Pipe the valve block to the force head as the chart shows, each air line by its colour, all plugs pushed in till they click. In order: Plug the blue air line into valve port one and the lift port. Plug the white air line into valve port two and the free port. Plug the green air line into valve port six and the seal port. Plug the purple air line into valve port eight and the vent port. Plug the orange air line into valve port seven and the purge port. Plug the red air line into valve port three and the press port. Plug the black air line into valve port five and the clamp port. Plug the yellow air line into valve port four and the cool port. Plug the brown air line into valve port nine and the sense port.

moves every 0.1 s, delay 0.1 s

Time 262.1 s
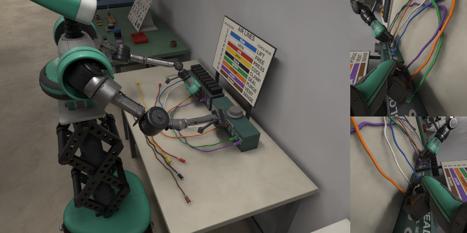C537 R557731536547585522465495594000t519536606i521555609m507545563r490543556l478541551e478666462 L530733603546586523466493594000t518465606i520446609m507455563r490457556l478459551e423668616

R510497503501500497500 L508498504501500497500
R513496503501500497500 L511498506501500497500
R514496503501501497500 L512498507501500497500
R514497503501501498500 L513497507501500497500
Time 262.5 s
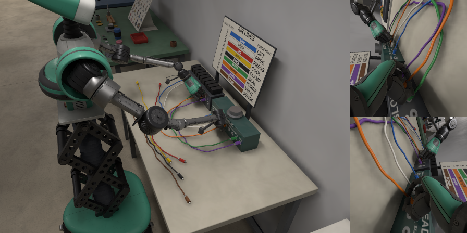C537 R559730536550584523465495593000t520536606i521555609m507545563r490543556l478541551e478666464 L532733604549584524467493594000t518464606i520446608m507455563r490457556l478459551e423668615

R513498503 L511498506
R512497502
R509498502 L507498504
R505498501 L504499502
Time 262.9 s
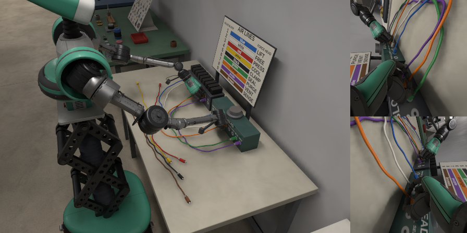C537 R559730536550583524465495593000t520536606i521555608m507545563r490543556l478541551e478666464 L532733604550583524467493594000t518464606i520446608m507455563r490457556l478459551e423668615

R501499500 L500500500
R497499500500500499500 L497500498
R497499500 L497500498
Lt501492497i501508495
